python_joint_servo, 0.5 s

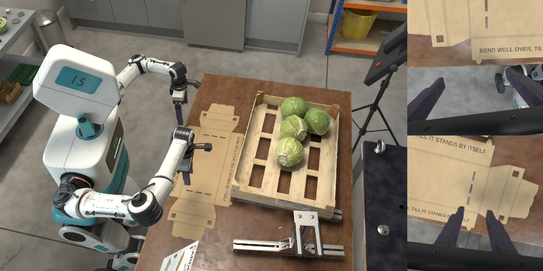R joints 111 16 -98 97 -70 86 -97, 410 -15 912, 0 0 -100, -6 -100 0, 45. L joints 29 73 -11 125 88 -114 39, 334 373 868, 0 1 -100, -3 -100 -1, 128. Torso joints 255. Base. Camera 587 -807 2170, -8 62 -78, 100 9 -4
right.servo_j([1.936, 0.273, -1.707, 1.690, -1.226, 1.499, -1.700])
right.gripper.move(0.045)
left.servo_j([0.509, 1.276, -0.198, 2.186, 1.535, -1.987, 0.677])
left.gripper.move(0.128)
torso.move(0.255)
base.move(0.000, 0.000, 0.000)

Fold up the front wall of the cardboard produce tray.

right.servo_j([1.925, 0.273, -1.733, 1.881, -1.263, 1.411, -1.484])
left.servo_j([1.018, 1.009, -0.757, 2.088, 1.464, -2.010, 0.847])
